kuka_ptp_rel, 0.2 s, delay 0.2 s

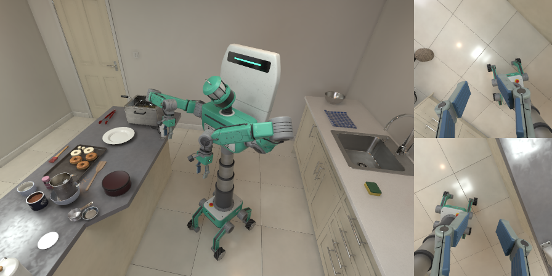R joints 110 49 99 129 -75 -98 82, 369 -221 292, 18 0 -98, 0 -100 0, 43. L joints 149 32 47 118 -57 -64 63, 429 200 292, 18 0 -98, 1 -100 0, 41. Torso joints 401. Base. Camera 957 823 1107, -55 -60 -58, -75 67 1

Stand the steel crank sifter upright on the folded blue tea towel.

R: PTP_REL {A1 -0.05, A2 0.10, A3 -0.01, A4 -0.03, A5 -0.04, A6 0.01, A7 -0.12}
L: PTP_REL {A1 -0.06, A2 -0.12, A3 0.03, A4 -0.10, A5 0.04, A6 0.00, A7 0.00}
SET_base({forward 41.0, left 13.5, turn_left -4.30})
